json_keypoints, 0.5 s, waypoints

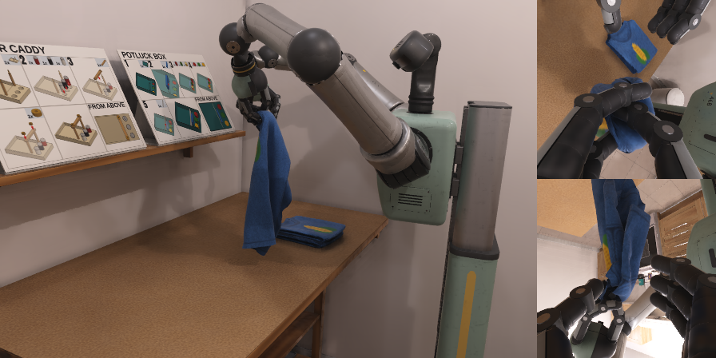R 493 27 1228, -49 62 -62, -79 -61 0, 49, tips 0 -34 145, 23 34 146, 0 33 147, -23 33 147. L 459 124 1233, -8 -57 -82, -82 -42 38, 0, tips 0 -8 140, 23 14 138, 0 -18 152, -23 14 139. Base. Camera -13 1366 1363, 33 -92 -22, -94 -34 4
{"right": {"points": [551.3, -46.9, 1301.9, 520.3, 48.8, 1227.8, 465.6, 6.2, 1228.1], "thumb": [0.0, -34.1, 144.6], "index": [23.0, 33.5, 146.3], "middle": [0.0, 33.0, 146.5], "ring": [-23.0, 33.0, 146.5]}, "left": {"points": [469.2, 192.7, 1330.9, 451.0, 119.9, 1236.8, 467.4, 128.3, 1229.2], "thumb": [0.0, -7.9, 139.9], "index": [23.0, 14.4, 138.5], "middle": [0.0, -17.8, 152.3], "ring": [-23.0, 13.6, 139.5]}, "base": [0.0, 0.0, 0.000]}

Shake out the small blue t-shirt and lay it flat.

{"right": {"points": [550.3, -47.1, 1302.5, 520.6, 49.1, 1228.4, 464.9, 6.5, 1228.6], "thumb": [0.0, -34.9, 144.8], "index": [23.0, 33.9, 146.2], "middle": [0.0, 33.9, 146.2], "ring": [-23.0, 33.9, 146.2]}, "left": {"points": [469.6, 193.3, 1331.0, 451.8, 120.3, 1236.8, 468.2, 128.9, 1229.2], "thumb": [0.0, -24.4, 126.8], "index": [23.0, 14.6, 138.5], "middle": [0.0, 17.9, 136.3], "ring": [-23.0, 14.2, 137.7]}}
